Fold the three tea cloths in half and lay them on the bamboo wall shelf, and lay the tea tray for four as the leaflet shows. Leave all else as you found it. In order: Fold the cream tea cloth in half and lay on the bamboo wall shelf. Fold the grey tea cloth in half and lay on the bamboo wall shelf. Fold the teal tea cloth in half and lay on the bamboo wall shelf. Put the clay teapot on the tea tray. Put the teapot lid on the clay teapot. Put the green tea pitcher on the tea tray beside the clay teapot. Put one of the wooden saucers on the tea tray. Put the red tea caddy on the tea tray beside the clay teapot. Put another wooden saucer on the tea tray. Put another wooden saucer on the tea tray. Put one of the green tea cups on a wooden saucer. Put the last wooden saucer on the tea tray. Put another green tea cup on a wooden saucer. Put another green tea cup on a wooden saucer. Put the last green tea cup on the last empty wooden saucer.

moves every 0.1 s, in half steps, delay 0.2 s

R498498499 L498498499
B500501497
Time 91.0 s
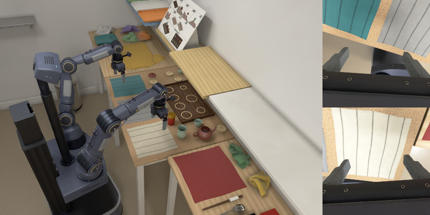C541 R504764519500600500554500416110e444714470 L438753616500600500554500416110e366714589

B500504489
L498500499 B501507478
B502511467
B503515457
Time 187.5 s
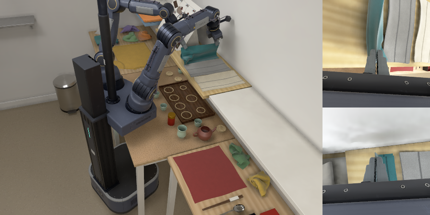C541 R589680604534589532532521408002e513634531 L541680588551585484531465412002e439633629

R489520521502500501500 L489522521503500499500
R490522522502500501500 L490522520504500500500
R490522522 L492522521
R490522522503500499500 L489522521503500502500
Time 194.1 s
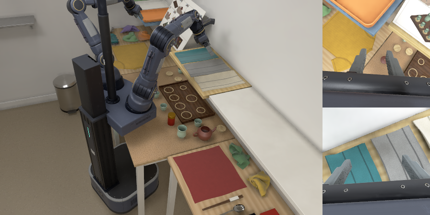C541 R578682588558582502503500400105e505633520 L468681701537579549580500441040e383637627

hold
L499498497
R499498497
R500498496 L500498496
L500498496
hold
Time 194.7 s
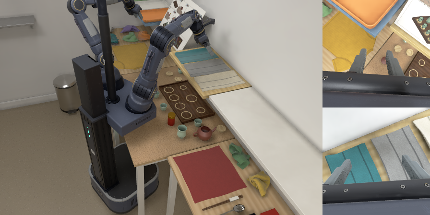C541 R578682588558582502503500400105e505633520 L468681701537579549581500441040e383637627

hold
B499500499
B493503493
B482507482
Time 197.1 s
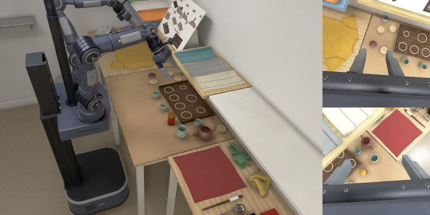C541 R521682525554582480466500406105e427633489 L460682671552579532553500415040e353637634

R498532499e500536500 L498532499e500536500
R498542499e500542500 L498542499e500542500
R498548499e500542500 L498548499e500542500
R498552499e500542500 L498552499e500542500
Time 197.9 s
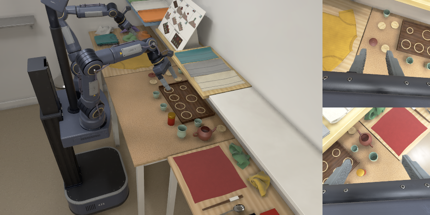C541 R521700525554582480466500406105e427649489 L460700671552579532553500415040e353653634

R498540499e500542500 L497540501e500542500
R498540499e500542500 L498540499e500542500
R498540499e500542500 L498540499e500542500
R498540499e500544500 L498540499e500542500
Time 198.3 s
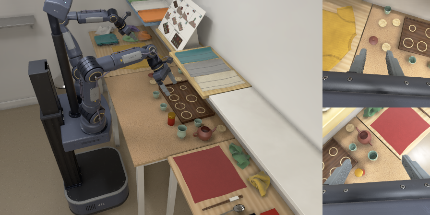C541 R521709525554582480466500406105e427658489 L460708671552579532553500415040e353662634

R497540501e500542500 L498540499e500542500
R497542498e500544500 L498542499e500544500
R498542499e500544500 L498542499e500544500
R498540499e500544500 L498540499e500544500
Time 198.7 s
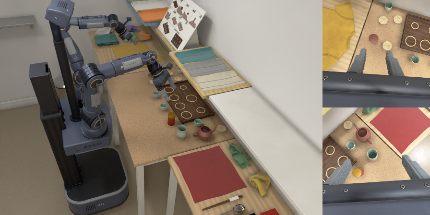C541 R521718525554582480466500406105e427667489 L460717671552579532553500415040e353671634

R498542499e500544500 L498542499e500544500
R498542499e500544500 L498542499e500544500
R498544499e500544500 L497544498e500544500
R498544499e500544500 L497544498e500544500
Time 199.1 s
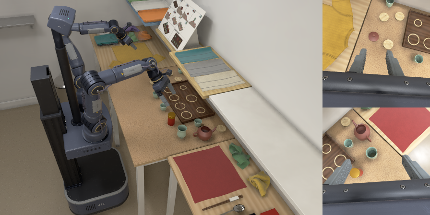C541 R521727525554582480466500406105e427676489 L460726671552579532553500415040e353680634

R498540499e500542500 L498540499e500542500
R497540498e500542500 L498540499e500542500
R498540499e500542500 L498540499e500542500
R498540499e500542500 L498540499e500542500
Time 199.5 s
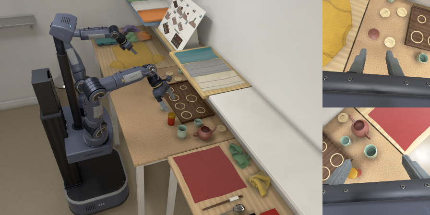C541 R521736525554582480466500406105e427685489 L460736671552579532553500415040e353689634

R498542499e500544500 L498540499e500544500
R497540501e500542500 L498540499e500542500
R498542499e500544500 L498540499e500544500
R498536499e500542500 L497534501e500542500
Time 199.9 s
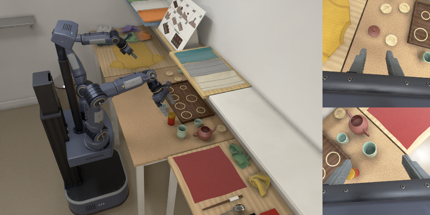C541 R521745525554582480466500406105e427694489 L460745671552579532553500415040e353699634

R498528499e500542500 L498528499e500542500
R498516499e500530500 L498518499e500530500
R498510499 L498510499
hold
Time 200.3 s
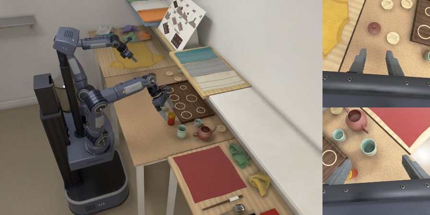C541 R521751525554582480466500406105e427703489 L460751671552579532553500415040e353707634

hold
hold
hold
B501500500
B510500499
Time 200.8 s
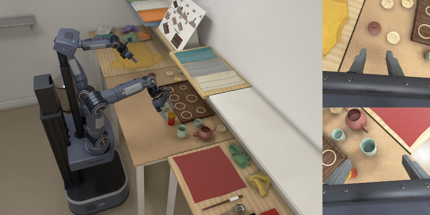C541 R521752525554582480466500406105e427703489 L460751671552579532553500415040e353707634

B524500499
B536500499
B539500499
B531500499
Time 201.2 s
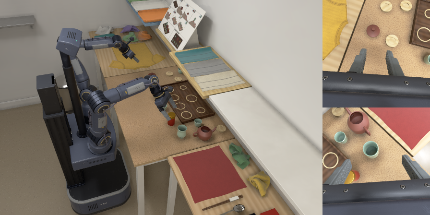C541 R531752528554582480465500406105e435703492 L471751674553579532553500415040e362707637

hold
hold
hold
R509510501500502500500 L503506502 B501500500
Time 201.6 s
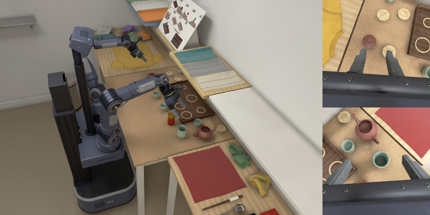C541 R536752530554582480465500406105e442703494 L476751676553579532552500415040e369707639

R521524504500504500504 L510514506
R527530503500504500500 L507518507501500498500
R526530500500504500500 L503516507502498497500
R532534499500506500500 L505518508502498497500
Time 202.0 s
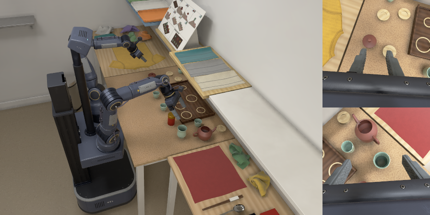C541 R540756531553582479463500407105e445703497 L478754677553579532552500415040e371706639

R537540498500506500500 L508522510502500497503
R540542500501506498500 L510524511502500497500
R542542498501508498500 L510524511502498497500
R539540499501506498500 L510526511503498495496
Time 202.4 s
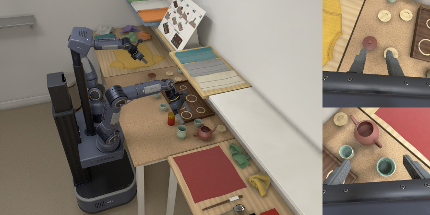C541 R548764531552582477459500409109e452703503 L479758679554577534553500415043e372706639

R537538498500506500500 L510526514
R538534496500506500500 L509528513502498497500
R544534495500506500500 L510530514503498495506
R544534490501506498500 L509530513
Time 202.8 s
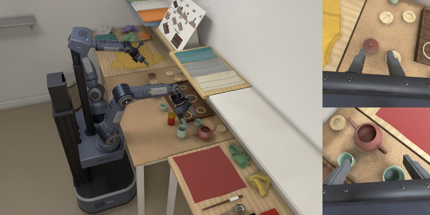C541 R557773530551582474454500411109e460705509 L482765683556575536554500416040e376705639

R545534488501506498500 L509530513503500495500
R546534487 L510530514503498495500
R545532486500504500500 L510530514503498495500
R539530487 L510530514
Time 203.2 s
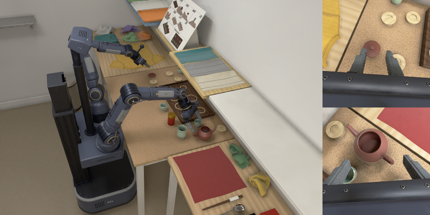C541 R566780528550582472451500413109e468708514 L484771685558572538555500416039e379704639

R533528490500502500500 L509528513502500497503
R523528491 L508526510503498495500
R518526490 L508526510
R515526491 L508524510502500497497
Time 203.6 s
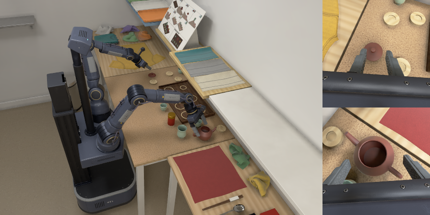C541 R574786526549582471449500414109e475712517 L487777688560570540556500417040e385704640

R514524490 L507524512502500497500
R512522493 L506520509502498497500
R510518492 L505518508502498497500
R507514493 L506514506
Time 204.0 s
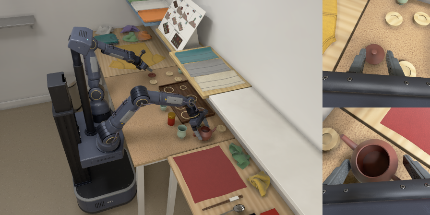C541 R577792525549582471450500414109e479715518 L488782690561568541556500417037e390703641

R503510495 L503510507501500498500
hold
L498502499
hold
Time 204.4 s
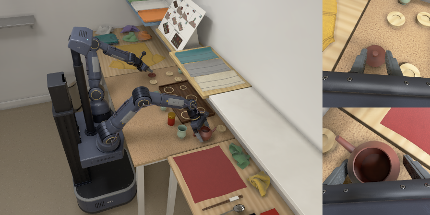C541 R578794524549582471450500414109e480716518 L489785692562567542556500417037e392703641

hold
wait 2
L499498502
hold
hold
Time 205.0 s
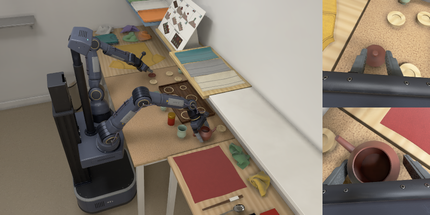C541 R578794524549582471450500414109e480716518 L489785692562567542556500417037e393703641

hold
R500500500500500500493
hold
R498498499
R498498499500500500504
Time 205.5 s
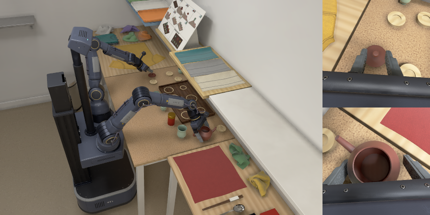C541 R578794524549582471450500414109e480716518 L490785692562567542556500417037e393703641

R498498499500500500504
R498498499501500498504
hold
R498498499498500499504
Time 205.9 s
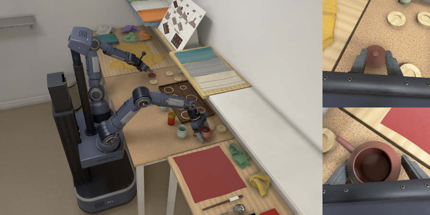C541 R578794524549582471450500414102e480716518 L490785692562567542556500417037e393703641

R498498499498500499504
R498500499500500500504
R498500499500500500504
hold
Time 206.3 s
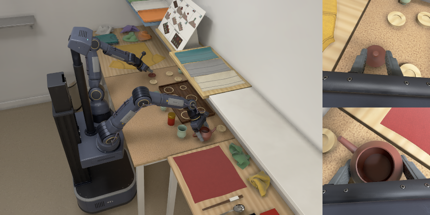C541 R578794524550582471450500414092e480716518 L490785692562567542556500417037e393703641

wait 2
R498486499
R499470502
R502456504500496500500
R501454506500494500500
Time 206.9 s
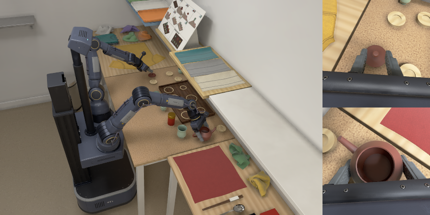C541 R578792524550582471449500414092e479715518 L490785692562567542556500417037e393703641

R501456506500494500500
R502460511501494498500
R504470519500490500500
R503478528500486500500
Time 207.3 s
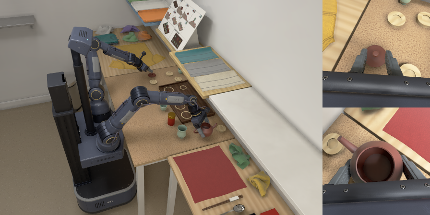C541 R579783525551582473453500412092e477714517 L489785692562567542556500417037e393703641

R501480536500482500500
R499480547501476498500
R500482557501472498500
R499486561500470500500
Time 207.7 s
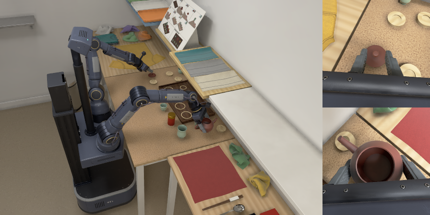C541 R580779533554582480466500406092e477713516 L490785692562567542556500417037e393703641

R499488561500470500500
R497492560500472500500
R496494559500472500500
R495498561501472498500
